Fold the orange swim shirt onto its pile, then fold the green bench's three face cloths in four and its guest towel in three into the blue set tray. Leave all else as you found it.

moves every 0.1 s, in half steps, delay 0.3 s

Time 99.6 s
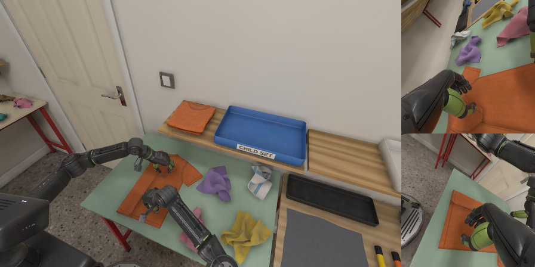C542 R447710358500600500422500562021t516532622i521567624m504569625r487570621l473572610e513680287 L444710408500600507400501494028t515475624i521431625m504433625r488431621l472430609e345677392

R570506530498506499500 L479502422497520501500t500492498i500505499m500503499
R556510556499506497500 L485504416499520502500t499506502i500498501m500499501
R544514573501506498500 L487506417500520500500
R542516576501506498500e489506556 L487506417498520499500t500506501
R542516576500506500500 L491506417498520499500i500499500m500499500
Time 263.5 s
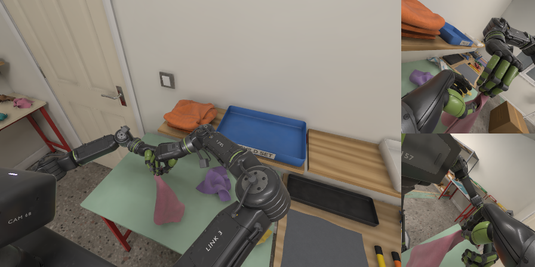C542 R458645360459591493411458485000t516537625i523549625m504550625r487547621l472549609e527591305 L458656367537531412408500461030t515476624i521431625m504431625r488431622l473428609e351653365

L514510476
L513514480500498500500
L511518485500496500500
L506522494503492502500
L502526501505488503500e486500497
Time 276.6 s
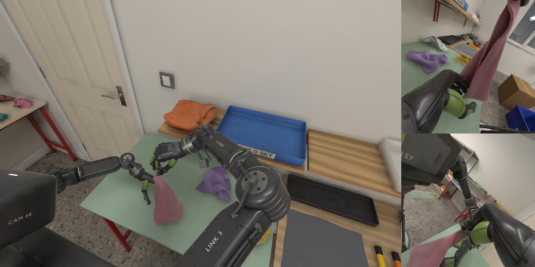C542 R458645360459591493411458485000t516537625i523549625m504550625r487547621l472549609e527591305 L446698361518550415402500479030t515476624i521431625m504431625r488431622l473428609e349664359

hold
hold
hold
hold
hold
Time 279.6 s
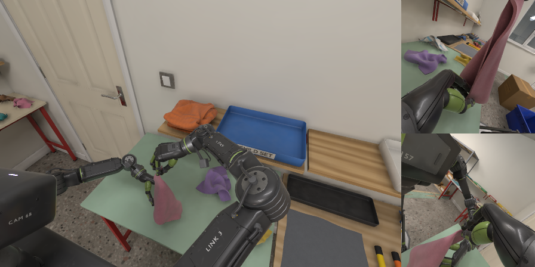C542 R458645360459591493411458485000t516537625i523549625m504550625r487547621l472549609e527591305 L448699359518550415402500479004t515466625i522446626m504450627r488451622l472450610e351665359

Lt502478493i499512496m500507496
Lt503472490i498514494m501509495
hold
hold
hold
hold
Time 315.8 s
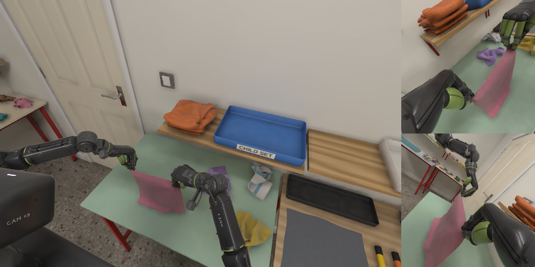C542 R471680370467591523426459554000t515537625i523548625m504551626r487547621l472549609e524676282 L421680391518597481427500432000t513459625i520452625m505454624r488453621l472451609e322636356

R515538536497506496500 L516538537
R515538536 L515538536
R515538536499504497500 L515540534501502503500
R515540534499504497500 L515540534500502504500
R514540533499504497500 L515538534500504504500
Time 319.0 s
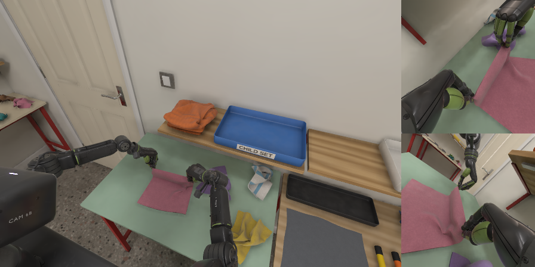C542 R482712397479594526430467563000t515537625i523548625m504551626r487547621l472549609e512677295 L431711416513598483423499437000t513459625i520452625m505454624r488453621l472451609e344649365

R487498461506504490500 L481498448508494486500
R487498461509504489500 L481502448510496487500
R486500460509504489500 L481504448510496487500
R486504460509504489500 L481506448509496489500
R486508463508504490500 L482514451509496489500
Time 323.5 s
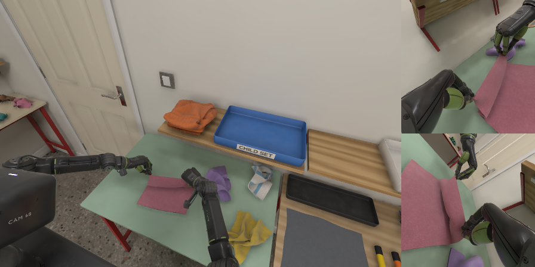C542 R481715394501591541429472564000t514537625i523549625m504552626r487547621l472549609e513682287 L428713406535594499431525432000t512458624i520452625m504452625r488453621l472451609e330648358

R492512470506502494500 L482520454506498494500
R492512468504502493500 L484522455508498493500
R491514467504502493500 L486524455507498492500
R491516467506504494500 L485526457506498494500
R491516467506504494500 L486526455507498495500
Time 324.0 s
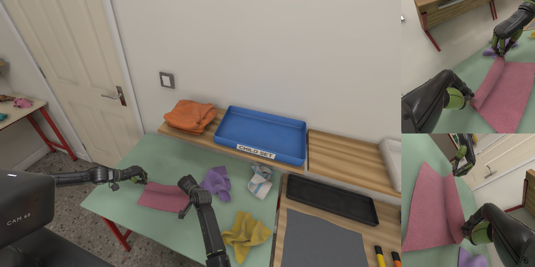C542 R478718386506589545428473564000t514537625i523549625m504553627r487547621l472549609e512686279 L423718394541591505434533432000t512458624i520452625m504452625r488453621l472451609e322658346

R492516466503502495500 L486524455507498495500
R493514467502502497500e500508470 L485524457505498496500
R494512469e501506473 L487520461504498497500
R496510475501500498500 L491518467504498497500
R497508480501500498500 L491512475
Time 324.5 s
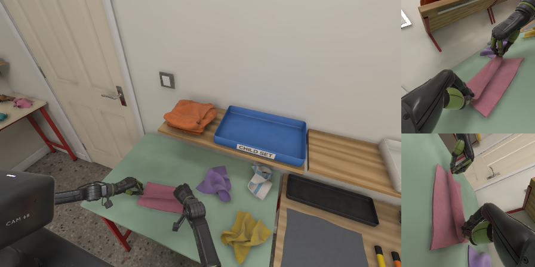C542 R474723377511587548428474565000t514537625i523549625m504553627r487547621l472549609e510690269 L419725382546588511438540433000t512458624i520452625m504452625r488453621l472451609e318668331

R500504488 L494508483
L498504492500500500500
hold
L499502497
hold
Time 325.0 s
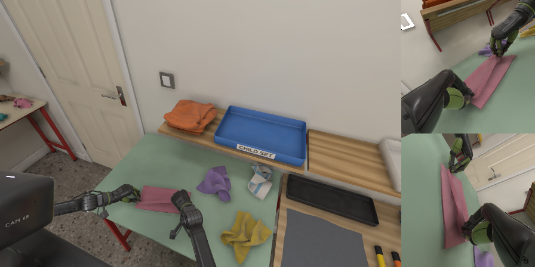C542 R473725374512587548428474564000t514537625i523549625m504553627r487547621l472549609e509691265 L418728378547587513439543433000t512457624i520451625m504452625r488453621l472451609e316671323

R504496497t503521492i497491496m501493496r500502501l500502500 L500498496t504483493i499509497m500504498r499498501l500499500
R502494497t502507497i499503500m500503498r500508501l499507501 L501494494t503495497i500498500m500495500r499492501l498493501
R500494491t501492499i500515501m500509498r499518501l499517501 L500492491t503510500i501489501m500487500r500485501l499486501
R498494483t502487499i500519501m500514499r500519500l500518500 L498490487t503516501i500490499m500488500r500484500l500484500
R494494474t501485500i499518499m500514499 L495488481t503517501i500487499m500487500
R492494468t500492500i499510499m500508500r501507499l501507499 L495486476t501509500i500491499m500493500l501494499
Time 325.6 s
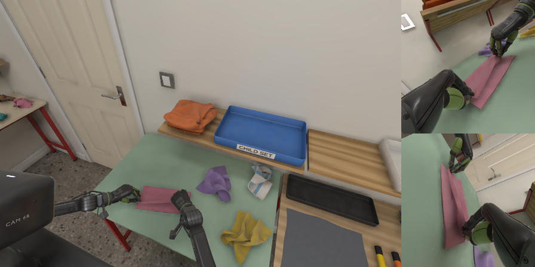C542 R473724373512587548428474565003t514537624i522553626m504557626r487555622l471557610e509691265 L418727377546588513439542433000t513457623i521445626m504446625r487445622l471444610e316671323

R495490468l501504500 L490484476t500503500i500496500m500497500
R495486468 L487478479t500499500
R496484470m500499500e487506470 L487476482
R499482472i500499500e483508472 L488474484
R501476478e495504481 L488472489
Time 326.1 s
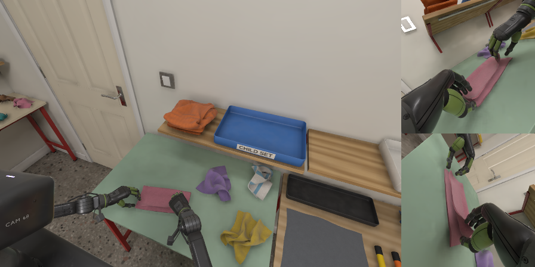C542 R471723366512587548428474565031t515524624i521570625m504570625r488570621l472572609e509692258 L415724372546588513439542433024t515473624i521434625m504434625r487434622l472432609e312669319

R504470484e505498491 L490470492
R506468490e509496496 L493468496
R506468490e509494496 L492468498
R506466490e510494499 L492468498
R506466490e510496499 L493468496
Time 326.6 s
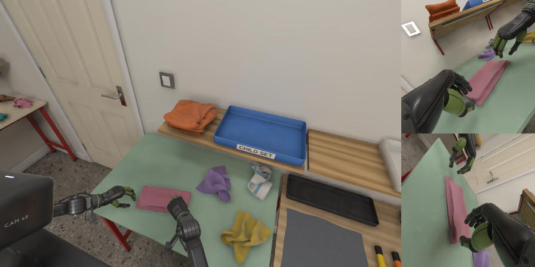C542 R471716360512587548428474565030t515524624i521569625m504569625r488570621l473572609e508693253 L412716369547588513439542433022t516472624i521434625m504435625r487434622l472432609e308663318

R506468490e510496499 L492470498
R506470490e510496499 L494472499
R505474491e509496500 L497476498
R504482493e506498501 L497482498
R502488497e504498500 L498488499
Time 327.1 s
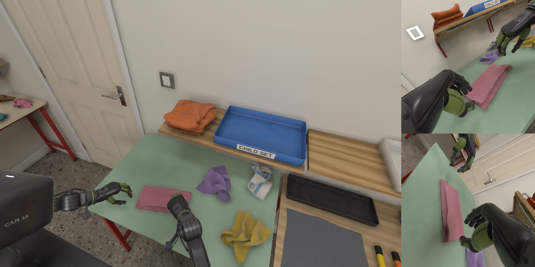C542 R472707358512587548428474565030t515524624i521569625m504569625r488570621l473572609e510691253 L409708369546588513439542433022t516472624i521434625m504435625r487434622l472432609e304656320

hold
R501498498 L501498498
hold
hold
hold
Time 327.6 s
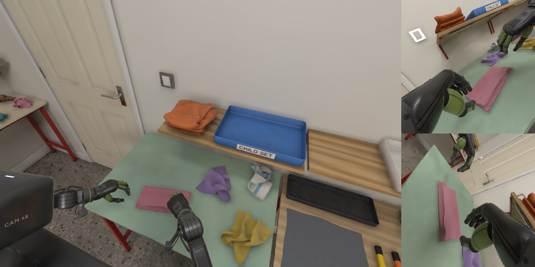C542 R473705357512587548428474565030t515524624i521569625m504569625r488570621l473572609e511691253 L409705369546588513439542433022t516472624i521434625m504435625r487434622l472432609e303654320

R498498499502500501500
R493496501503496502500
R486494501503492502500
R480494503504490505500
R474492506505486507500
R471488507507484508500e498502512
R466482508509482509500e493504512
R459480507510482510500
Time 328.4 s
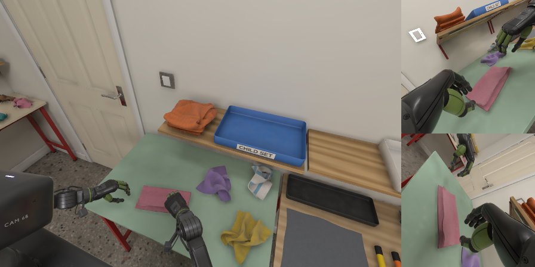C542 R467704358504585552424469557030t515524624i521569625m504569625r488570621l473572609e512691254 L409705369546588513439542433022t516472624i521434625m504435625r487434622l472432609e303654320

R457478508514480512500
R456474510515478515500
R457468511516480516500
R455464511517480519500e493502521
R455458514521482521500e492502523
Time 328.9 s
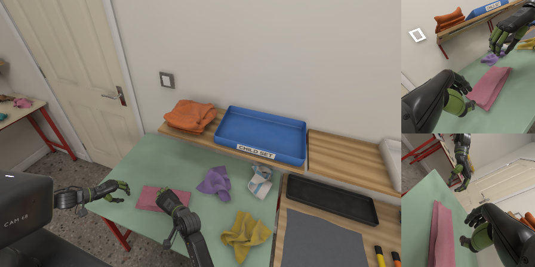C542 R456698361487579560419456540030t515524624i521569625m504569625r488570621l473572609e511691259 L409705369546588513439542433022t516472624i521434625m504435625r487434622l472432609e303654320

R459454516522484522500e497500526
R464452519522488522500e499498527
R468450521521492523500e498496529
R475448525520496525500e498494529
R482450529519500524500e497494530
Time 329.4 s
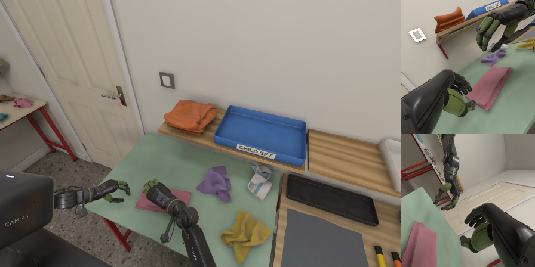C542 R444687366464562569425437517030t515524624i521569625m504569625r488570621l473572609e510691265 L409706369546588513439542433022t516472624i521434625m504435625r487434622l472432609e303654320

R488452534517504523500e496494532
R495456538514508524500e496494532
R501462544511512522500e496494532
R506470547508516518500e495492534
R509480549503518515500e495490534
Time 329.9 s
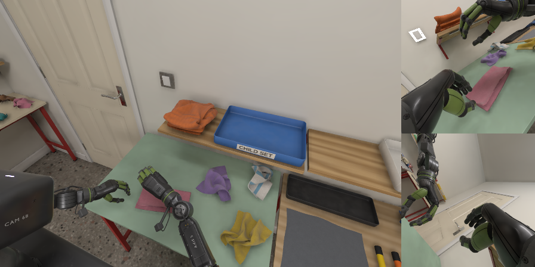C542 R439672377454539580442418506030t515524624i521569625m504569625r488570621l473572609e510689274 L409706369546588513439542433022t516472624i521434625m504435625r487434622l472432609e303654320

R514492553498520512500e495490534
R515504554492522507500e495490534
R514516553487522502500e495488534
R513526551485522498500e495486534
R511536545478520495500e496484532
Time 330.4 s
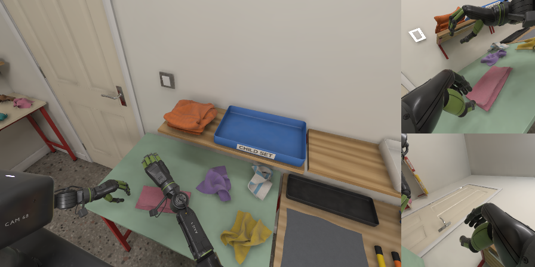C542 R442670393465536587453413517030t515524624i521569625m504569625r488570621l473572609e509686283 L409706369546588513439542433022t516472624i521434625m504435625r487434622l472432609e303654320

R506544538475516491500e496482532
R502558533469512485500e497482535
R501562528469508482500e495482534
R496562516468502480500e496482532
R494562506468498480500e497480530
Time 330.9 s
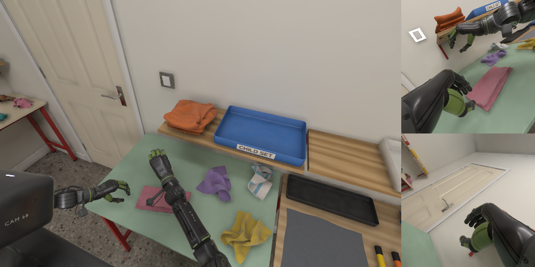C542 R445682403480554582452422540030t515524624i521569625m504569625r488570621l473572609e508682292 L409706369546588513439542433022t516472624i521434625m504435625r487434622l472432609e303654320

R497564498467494477500e498478529
R504560493466492474500e500476530
R513556489463488472500e502474529
R520550481462486474500e505472528
R517542473464482475500e506472526
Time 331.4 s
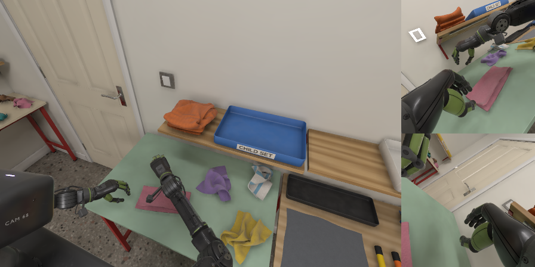C542 R444700405493579561437449559030t515524624i521569625m504569625r488570621l473572609e507677300 L409705369546588513439542433022t516472624i521434625m504435625r487434622l472432609e303654320

R516534468466478479500e504472525
R512524463469474482500e503474523
R508516461471472486500
R505508462474472490500
R505502462476472494500
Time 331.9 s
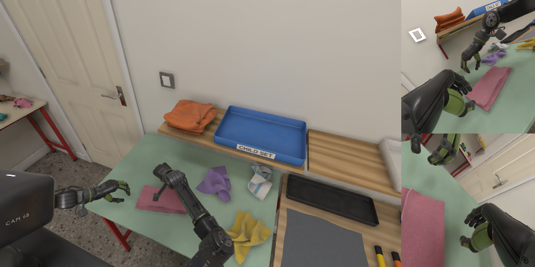C542 R449712397503595531419484557030t515524624i521569625m504569625r488570621l473572609e509670306 L409705369546588513439542433022t516472624i521434625m504435625r487434622l472432609e303654320

R503496463478472495500
R502492464481472496500
R501490469484474500500e501480514
R502488471486478501500e502480513
R503488474487480502500e501484510
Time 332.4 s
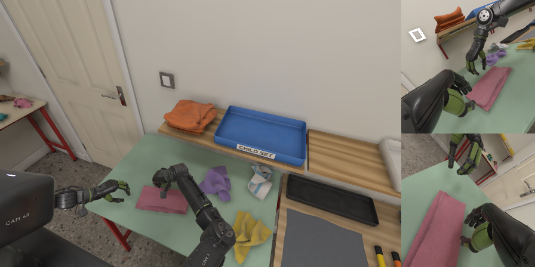C542 R450713385504599510405500532030t515524624i521569625m504569625r488570621l473572609e509664311 L409706369546588513439542433022t516472624i521434625m504435625r487434622l472432609e303654320

R501488478491482504500e500488509
R501490482494486503500
R502490488495490502500
R501492489496492500500
R501494494497496501500
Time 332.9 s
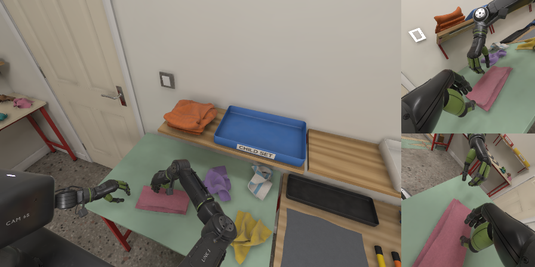C542 R450711380501600502402500517030t515524624i521569625m504569625r488570621l473572609e510660313 L409706369546588513439542433022t516472624i521434625m504435625r487434622l472432609e303654320

hold
hold
Rt500498500i500502500m500502500r500502500l500502500
R500508500t500487500i500514500m500514500r500512500l500514500
R501518503t500478501i500523500m500519501r500522501l500519499
R502530505t500481500m500517500
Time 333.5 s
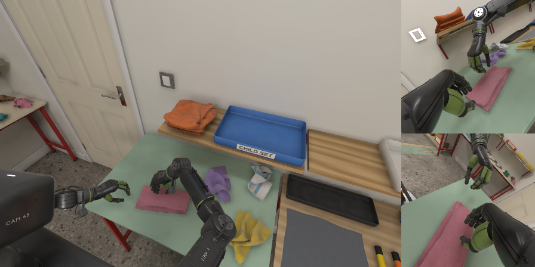C542 R450710379500600500401500514030t515524624i521569625m504569625r488570621l473572609e510660314 L409706369546588513439542433022t516472624i521434625m504435625r487434622l472432609e303654320

R501536507m500511500r500511500
R501540507l500504499
R501538503
R500532500
R501524498
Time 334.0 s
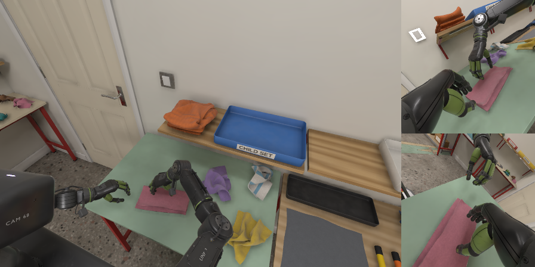C542 R450718381500600499401500514074t515502624i521592625m504591625r488592622l472592608e506663314 L409706369546588513439542433022t516472624i521434625m504435625r487434622l472432609e303654320

hold
R501502498502500501500
hold
hold
R501498498
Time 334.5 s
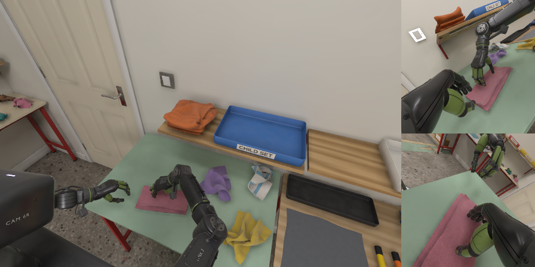C542 R449724381500600500401500514075t515501624i521592625m504592625r488593622l473593608e503665314 L409706369546588513439542433022t516472624i521434625m504435625r487434622l472432609e303654320

R501506498
R501514498
R501518498
R501518498501500498500
R501512498
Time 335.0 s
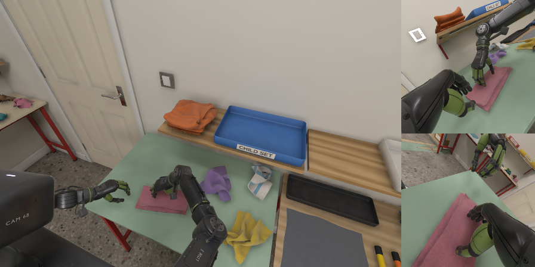C542 R450727381500600500401500514075t515501624i521592625m504592625r488593622l473593608e503665314 L409706369546588513439542433022t516472624i521434625m504435625r487434622l472432609e303654320

R502506497
hold
Rm500501500
hold
Rt500500501
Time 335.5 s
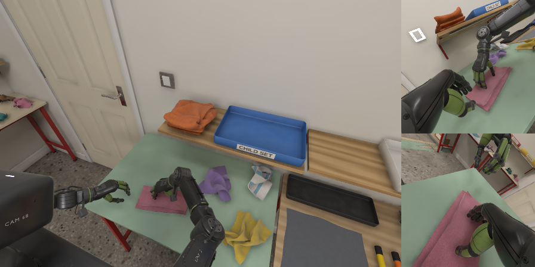C542 R450729381500600501401500514076t515501624i521592625m504592625r488593622l473593608e502666314 L409706369546588513439542433022t516472624i521434625m504435625r487434622l472432609e303654320

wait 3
Rt500499500i500499500r500497500l500499501
Rt500503500i500497500m500498500r500494500l500496501
Rt500508500i500495500m500497500
Rt500509500i500494500m500497500
Rt500509500i500494500m500496500r500497500l500498500
Rt500508500i500494500m500495500r500496500l500496500
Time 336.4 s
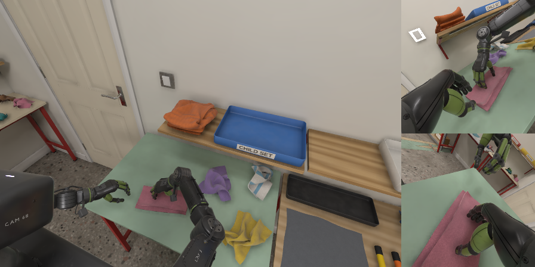C542 R449729381500600501401500514074t515502625i521591625m504591625r488589622l473590609e501666314 L409706369546588513439542433022t516472624i521434625m504435625r487434622l472432609e303654320

Rt500508500i500494500m500495500r500495500l500496500
Rt500507499i500494500m500495500r500495500l500496500
Rt500507499i500494500m500494500r500495500l500496500
Rt501507499i500493500m500494500r500495500l500495500
Rt501507500i500493500m500494500r500494500l500495500
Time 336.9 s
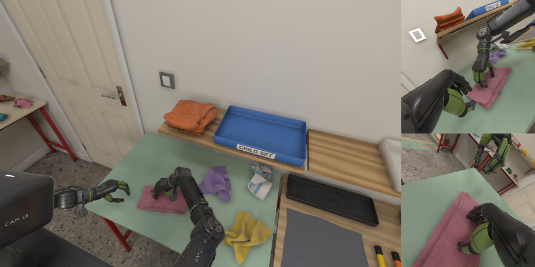C542 R449729382500600501401500514058t515511625i521584625m504586625r488583622l473584609e501666314 L409705369546588513439542433022t516472624i521434625m504435625r487434622l472432609e303654320

Rt500507500i500493500m500494500r500494500l500495500
Rt500507499i500493499m500495500r500495500l500495500
Rt500507499i500493499m500495500r500495500l500495500
Rt500506499i500494500m500495500r500495500l500495500
Rt500505499i500495500m500495500l500496500
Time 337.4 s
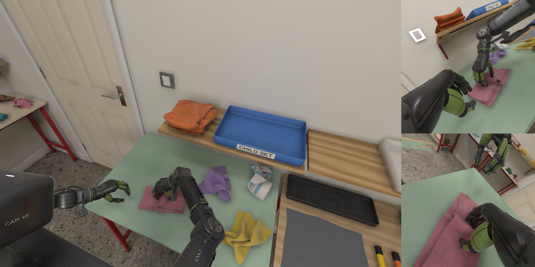C542 R449729382500600501401500514040t515521624i521575625m504577625r488574622l473576609e501666314 L409705369546588513439542433022t516472624i521434625m504435625r487434622l472432609e303654320

R502504497t500505500i500496500m500496500r500496499l500496500
Rt500505499i500495499m500496500r500496500l500497500
Rl500497500
Rt500504499i500496499m500497500r500497500l500497500
Ri500497500m500497500r500497500l500497500
